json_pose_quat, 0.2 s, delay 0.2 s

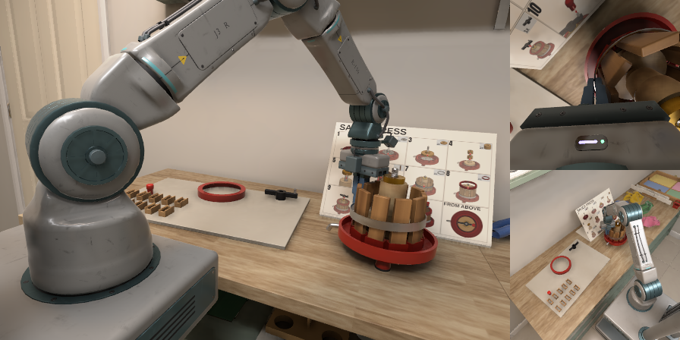R 562 -295 97, -2 -3 -100, -57 -82 3, 3. Base. Camera -193 -337 344, 89 38 -24, 40 -91 4
{"arm": {"position": [0.562, -0.295, 0.097], "rotation": [0.015, 0.955, -0.297, -0.004], "gripper": 0.003}, "base": [0.000, 0.000, 0.000]}

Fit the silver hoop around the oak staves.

{"arm": {"position": [0.564, -0.293, 0.118], "rotation": [0.011, 0.955, -0.297, -0.002], "gripper": 0.018}}
